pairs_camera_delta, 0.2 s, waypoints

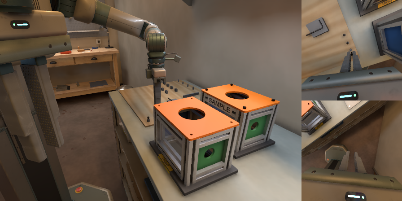R -147 61 240, 3 91 41, -32 40 -86, 20. L 30 13 772, 3 91 41, 17 39 -90, 9. Base. Camera 422, -3 -91 -41

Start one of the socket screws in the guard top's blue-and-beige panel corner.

R: position x=+0 y=+0 z=+0 | L: position x=+17 y=-38 z=-41 rotation rx=-0.5 ry=-14.8 rz=-6.6 grip=-9 | base forward=+0 left=+0 turn_left=+0.0
